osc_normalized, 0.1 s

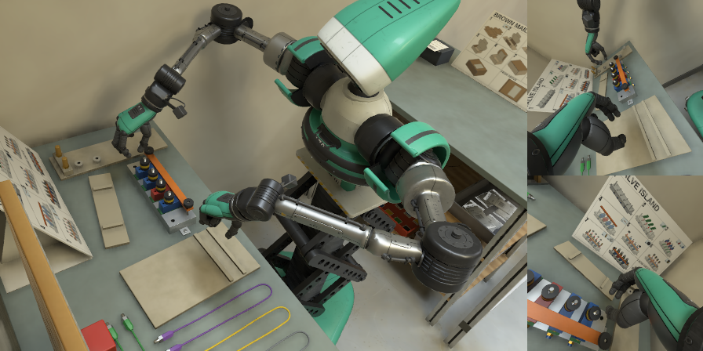R 529 -265 974, 1 -2 -100, 100 6 1, 20, tips 15 30 124, 23 65 125, 6 65 124, -10 40 66, -21 39 59. L 445 92 1013, 1 -1 -100, -28 96 -1, 34, tips 15 -23 124, 23 -71 125, 6 -71 125, -10 -40 66, -21 -39 60. Base. Camera 800 638 1801, -46 -57 -68, -85 50 16

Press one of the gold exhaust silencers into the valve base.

[0.149, -0.088, -0.026, 0.007, 0.003, 0.053, 0.77, 0.005, 0.051, -0.015, -0.002, -0.029, -0.006, 0.000, -0.025, -0.008, 0.000, 0.000, -0.015, -0.002, 0.003, -0.012, 0.000, 0.000, 0.000, 0.000, 0.000, 0.000, 0.30, 0.000, 0.000, 0.000, 0.000, 0.000, 0.000, 0.000, 0.000, 0.000, 0.000, 0.000, 0.000, 0.000, 0.000, 0.000, 0.000, 0.000, 0.000]
